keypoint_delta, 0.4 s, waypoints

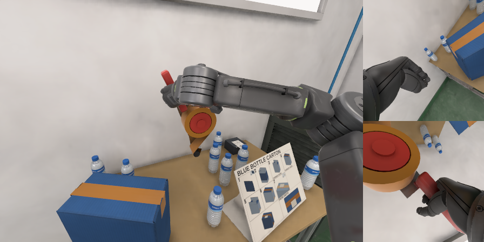R -5 106 475, 16 -12 98, -75 62 20, 0, tips 8 23 105, 20 32 75, 4 26 68, -7 21 69, -16 27 73. L -459 280 216, 0 100 0, 5 0 -100, 0, tips 10 -37 102, 19 -41 105, 3 -43 106, -11 -42 102, -23 -44 92. Base. Head -23 24. Camera 683, 0 41 91, 100 0 0

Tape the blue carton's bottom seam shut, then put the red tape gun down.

R496498496503496499497502501t499505500i501497497m499499498r500500498l502498495 L496500496501501501501501501t501500500i500501499m500501499r500500500 B506489523
